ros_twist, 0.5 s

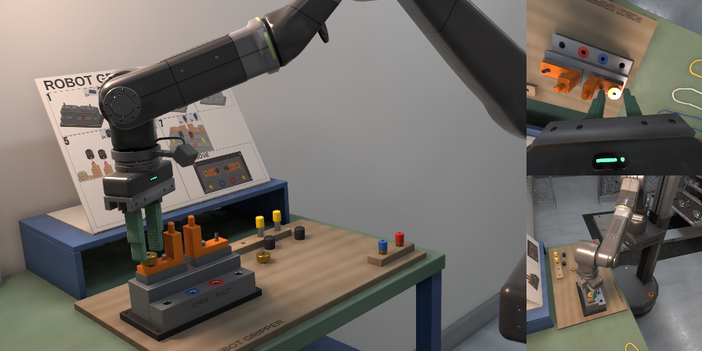R 611 377 989, 0 0 -100, -17 99 0, 33. Base. Camera -28 998 1308, 55 -80 -25, -83 -55 -6

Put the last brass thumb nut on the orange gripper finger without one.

twist: {linear: {x: -0.006, y: -0.052, z: 0.140}, angular: {x: 0.00, y: 0.00, z: 0.21}}
gripper: {position: 0.050}
cmd_vel: {linear: {x: 0.000, y: 0.000}, angular: {z: 0.000}}
